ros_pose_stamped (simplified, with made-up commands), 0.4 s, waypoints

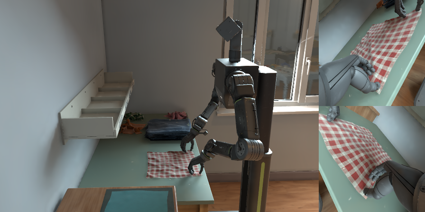R 278 -162 16, 0 0 -100, 93 37 0, 28, tips 13 19 104, 18 59 105, 4 60 105, -10 60 102, -23 62 92. L 257 102 15, 0 0 -100, -94 35 0, 28, tips 13 -19 104, 18 -60 105, 3 -59 105, -10 -60 103, -23 -62 92. Base. Camera 453 1501 867, 0 -95 -31, -100 0 -2
right_pose: {position: {x: 0.2784, y: -0.1619, z: 0.0162}, orientation: {x: 0.560, y: 0.829, z: 0.002, w: 0.001}}
right_gripper: {position: 0.0278}
right_thumb: {thumb_x: 0.0128, thumb_y: 0.0190, thumb_z: 0.1042}
right_index: {index_x: 0.0178, index_y: 0.0590, index_z: 0.1052}
right_middle: {middle_x: 0.0037, middle_y: 0.0597, middle_z: 0.1050}
right_ring: {ring_x: -0.0103, ring_y: 0.0599, ring_z: 0.1018}
right_little: {little_x: -0.0232, little_y: 0.0617, little_z: 0.0916}
left_pose: {position: {x: 0.2571, y: 0.1017, z: 0.0152}, orientation: {x: 0.572, y: -0.820, z: 0.001, w: 0.002}}
left_gripper: {position: 0.0277}
left_thumb: {thumb_x: 0.0127, thumb_y: -0.0192, thumb_z: 0.1042}
left_index: {index_x: 0.0178, index_y: -0.0596, index_z: 0.1052}
left_middle: {middle_x: 0.0031, middle_y: -0.0592, middle_z: 0.1050}
left_ring: {ring_x: -0.0104, ring_y: -0.0597, ring_z: 0.1025}
left_little: {little_x: -0.0234, little_y: -0.0618, little_z: 0.0915}
base: {forward: 0.0000, left: 0.0000, turn_left: 0.000}

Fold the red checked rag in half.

right_pose: {position: {x: 0.2785, y: -0.1623, z: 0.0115}, orientation: {x: 0.560, y: 0.829, z: 0.002, w: 0.001}}
right_gripper: {position: 0.0273}
right_thumb: {thumb_x: 0.0129, thumb_y: 0.0189, thumb_z: 0.1042}
right_index: {index_x: 0.0178, index_y: 0.0585, index_z: 0.1052}
right_middle: {middle_x: 0.0037, middle_y: 0.0596, middle_z: 0.1050}
right_ring: {ring_x: -0.0103, ring_y: 0.0598, ring_z: 0.1019}
right_little: {little_x: -0.0231, little_y: 0.0615, little_z: 0.0916}
left_pose: {position: {x: 0.2568, y: 0.1023, z: 0.0106}, orientation: {x: 0.572, y: -0.820, z: 0.000, w: 0.002}}
left_thumb: {thumb_x: 0.0128, thumb_y: -0.0189, thumb_z: 0.1043}
left_index: {index_x: 0.0170, index_y: -0.0595, index_z: 0.1051}
left_middle: {middle_x: 0.0031, middle_y: -0.0592, middle_z: 0.1051}
left_ring: {ring_x: -0.0104, ring_y: -0.0597, ring_z: 0.1026}
left_little: {little_x: -0.0233, little_y: -0.0616, little_z: 0.0915}
